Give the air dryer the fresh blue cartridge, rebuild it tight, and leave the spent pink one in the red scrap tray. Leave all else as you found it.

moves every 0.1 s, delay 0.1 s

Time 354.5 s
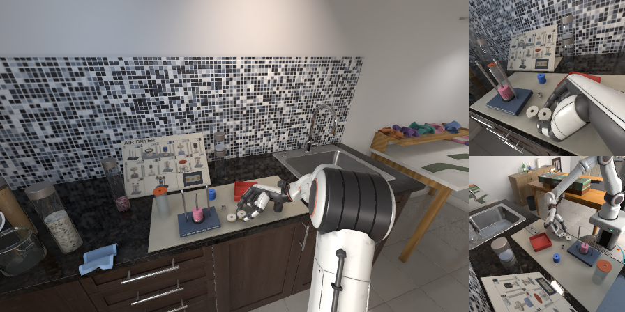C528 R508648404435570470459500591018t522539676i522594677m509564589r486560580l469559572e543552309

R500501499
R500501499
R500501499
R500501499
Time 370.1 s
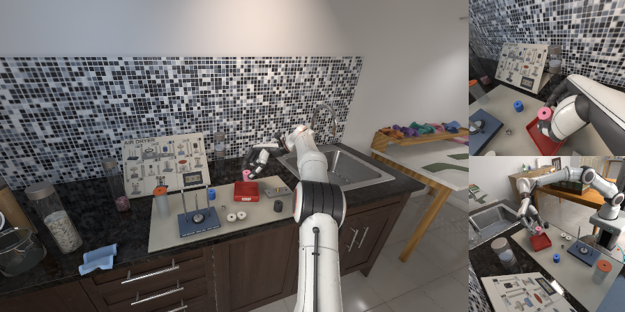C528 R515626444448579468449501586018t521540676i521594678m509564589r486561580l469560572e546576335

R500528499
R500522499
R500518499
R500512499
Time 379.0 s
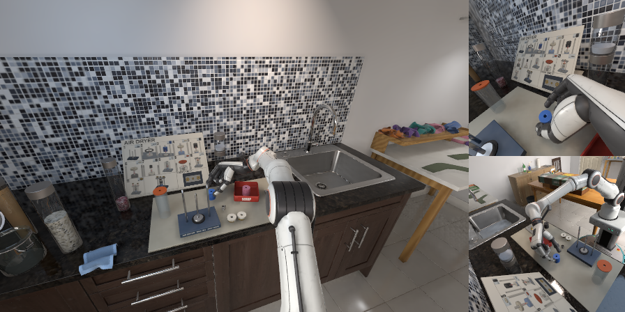C528 R473642438443570458441500580027t521533677i522600679m509562605r486557594l469555585e532578338

R500505498
R501504498
R501503499500501500500
hold
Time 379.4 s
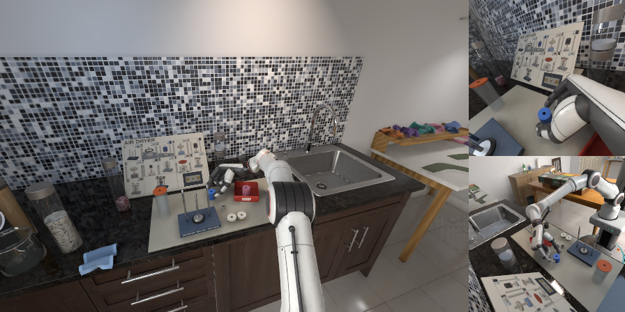C528 R473644438443570458441500580027t521533677i522600679m509562605r486557594l469555585e532578339

R501500499
R501500499
hold
hold
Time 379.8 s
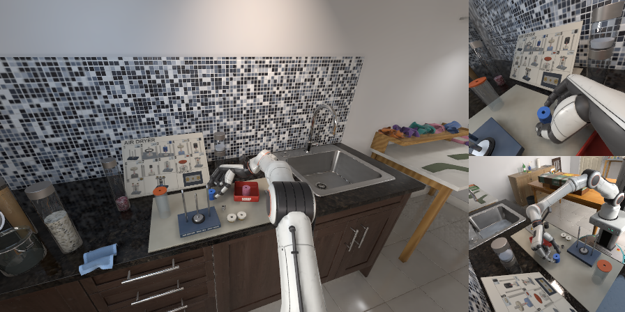C528 R474645438443570458441500581027t521533677i522600679m509562605r486557594l469555585e532578339

Rt500505500i500493500
hold
R500499499t500505500i500493499
Rt500504500i500493499
Rt500504500i500494500
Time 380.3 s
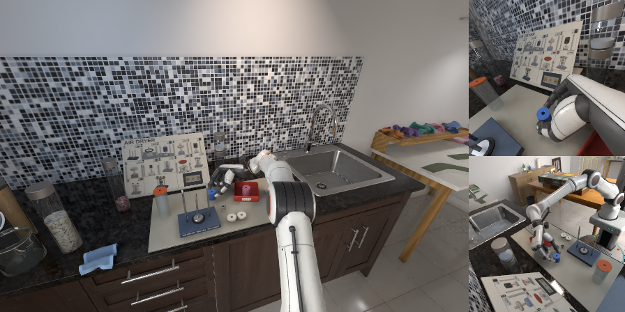C528 R473645438443570458441500581019t522537677i522594678m509562605r486557594l469555585e532578339

Rt500502499i500497499
Rt500507498i500493498m500500497r500501497l501501497
Rt500512497i501489497m500500495r500500496l501501496
Rt501513497i501489497r500500496
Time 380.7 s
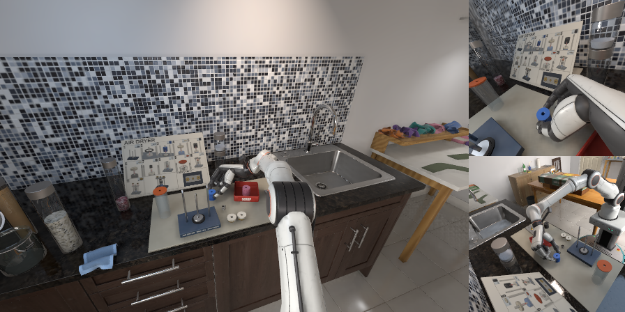C528 R473645438443570458441500581018t521538676i522592678m509562604r486557592l470556583e532578339

Rt501513497i502488497m500500495r500500496l501501496
Rt501513497m500500496r500500496
Rm500500496r500500496l501501497
Rm500500496r500501496l500501497
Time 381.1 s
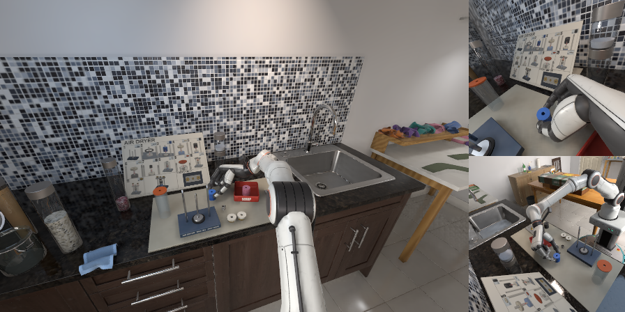C528 R473645438443570458441500581017t521539676i522591678m509562598r486557588l470557579e532578339

R500498499m500500496r500501496l500501497
R500495499m500500496r499501496l500501497
R500489499500499500500m500500496r499501496l500501497
R500482499
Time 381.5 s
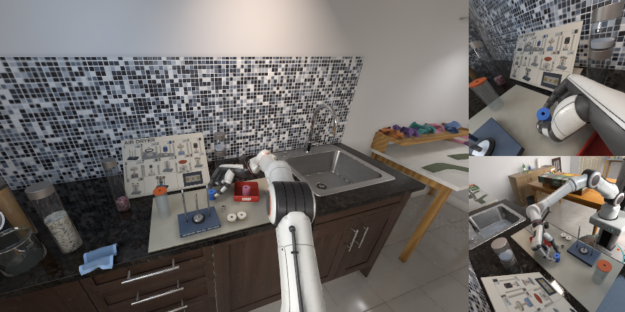C528 R473644438443570458441500581017t521539676i522591678m509562593r486558583l470558575e532578338

R500476499m500501497r500502498l500501498
R500469499500499500500
R500465499
R501464499500499500500m500501499r499502499
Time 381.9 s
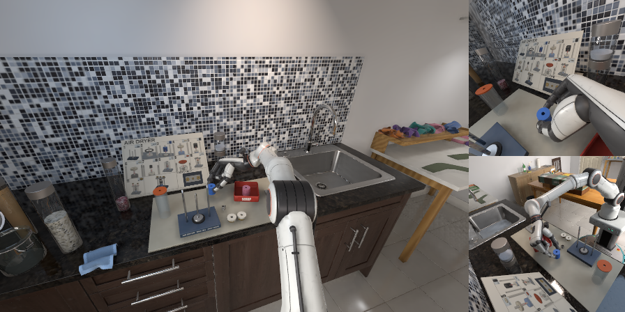C528 R473635438443570457440500580017t521539676i522591678m509563590r486560580l469560573e532576337

R500464499500498500500
R500464499
R500464499
R500463498500499501500
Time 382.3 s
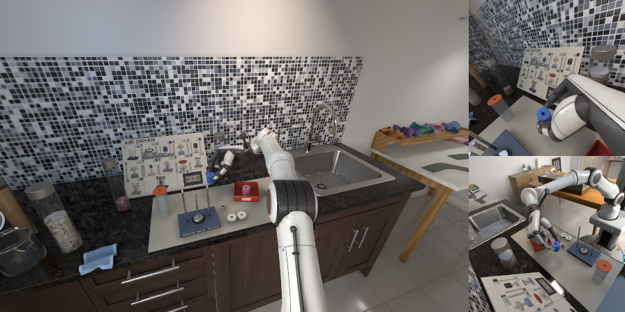C528 R473619438444571457439500579018t521539676i522591678m509564589r485561580l469560572e532576337

R499465496500498501500
R498465493500497501500
R496467488499497500500
R495471482499497500500
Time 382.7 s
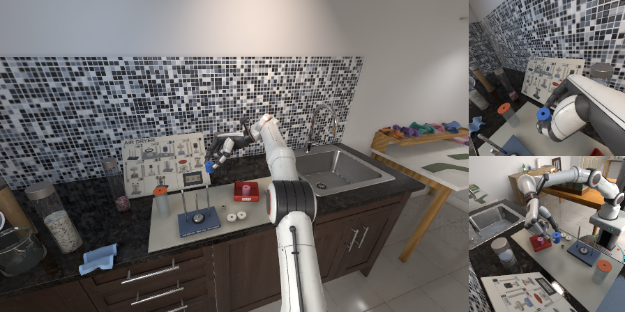C528 R473602436445570455437500577018t521539676i522591678m509564589r485561580l469560572e531576337

R493476475500496500500
R493484470500495500500
R492490467500495500500
R491496466500495500500
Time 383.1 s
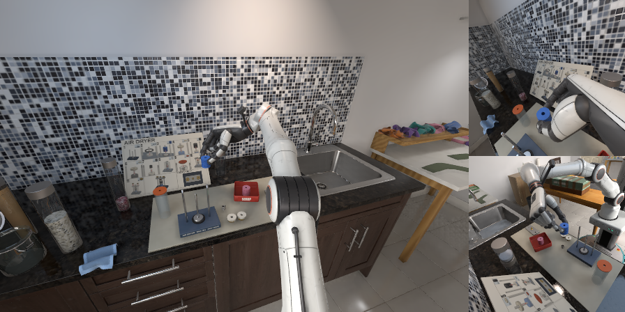C528 R470593425448570452432500574018t521539676i522591678m509564589r485561580l469560572e530566328

R491499466500495500500
R491500466500495500500
R491500466500495500500
R491501466499495500500
